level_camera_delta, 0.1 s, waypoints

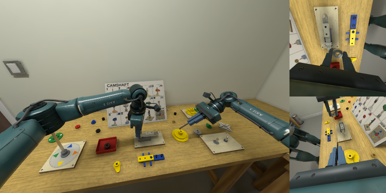R 237 347 382, -81 58 -13, -15 1 99, 4. L -29 373 343, -1 100 -1, -12 -1 -99, 31. Base. Camera 1311, 0 46 89, 100 0 0

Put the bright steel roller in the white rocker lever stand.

R501500500500500500496 L559504533501482500493 B500500500
